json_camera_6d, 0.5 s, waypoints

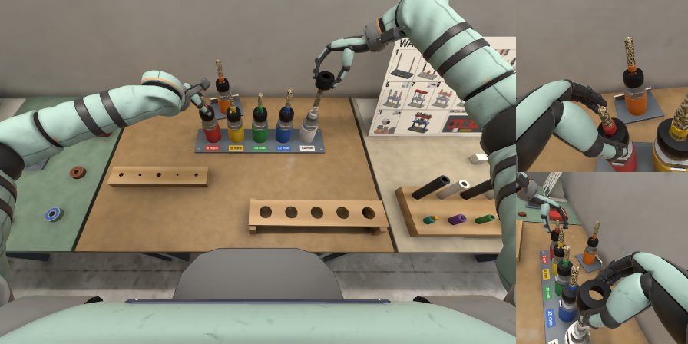R 172 -241 532, -34 72 61, -70 -62 34, 38, tips 13 11 105, 20 61 106, 6 61 105. L -159 -197 608, 41 22 89, 49 76 -42, 56, tips 12 -5 105, 20 -74 106, 5 -74 106. Base. Head 0 56. Camera 1394, 0 -48 -88
{"right": {"position": [0.172, -0.241, 0.532], "rotation": [-0.625, 0.318, -0.713, -0.705, -0.622, 0.340], "gripper": 0.038, "thumb": [0.013, 0.011, 0.105], "index": [0.020, 0.061, 0.106], "middle": [0.006, 0.061, 0.105]}, "left": {"position": [-0.159, -0.197, 0.608], "rotation": [0.767, -0.609, -0.202, 0.494, 0.762, -0.419], "gripper": 0.056, "thumb": [0.012, -0.005, 0.105], "index": [0.020, -0.074, 0.106], "middle": [0.005, -0.074, 0.106]}, "base": [0.000, 0.000, 0.000], "head": [0.000, 0.979]}

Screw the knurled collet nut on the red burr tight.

{"right": {"position": [0.170, -0.239, 0.536], "rotation": [-0.633, 0.329, -0.701, -0.705, -0.619, 0.346], "gripper": 0.023, "thumb": [0.014, 0.028, 0.102], "index": [0.019, 0.052, 0.104], "middle": [0.005, 0.053, 0.103]}, "left": {"position": [-0.159, -0.187, 0.626], "rotation": [0.772, -0.603, -0.201, 0.489, 0.765, -0.419], "gripper": 0.056, "thumb": [0.013, -0.005, 0.105], "index": [0.020, -0.074, 0.106], "middle": [0.005, -0.073, 0.106]}, "base": [0.000, 0.000, 0.000], "head": [-0.005, 0.973]}
